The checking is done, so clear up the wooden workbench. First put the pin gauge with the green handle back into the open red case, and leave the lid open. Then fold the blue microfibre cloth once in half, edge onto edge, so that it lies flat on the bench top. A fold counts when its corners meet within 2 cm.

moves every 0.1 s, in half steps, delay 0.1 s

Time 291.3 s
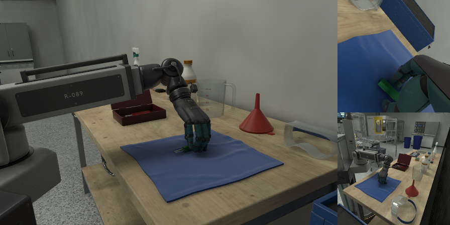C515 R517572424494600495561500421033t515523622i521571623m504570623r488569620l472569608e477523437

R500500500t500512500i500489499m500489500r500494500l500495500
Rt500510500i500494499m500495500r500494500l500497500
Rt500505500i500495499m500496500
Rt501506498i500499500m500498499r500496500l501496500
Rt502516494i499493499m500494498r500496499l500496500
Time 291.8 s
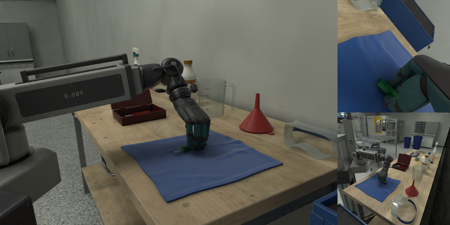C515 R517571424494600495561500421015t515531623i521562623m504561623r487559620l472560608e477523437

Rt503524490i499488497m500492497r500495498
R501500502t503526488i499486496r500495498l500498500
R501498502m501492497
R501496502i500486496m501492497r501497499
R501496502
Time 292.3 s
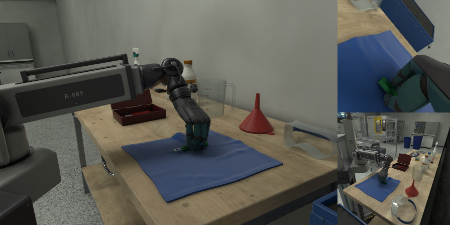C515 R517571424494600495561500421012t517534622i520563623m504560623r487557619l472557607e477523437

hold
hold
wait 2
R501492502e502492499
R501478502e502478499
R499464503e500464500
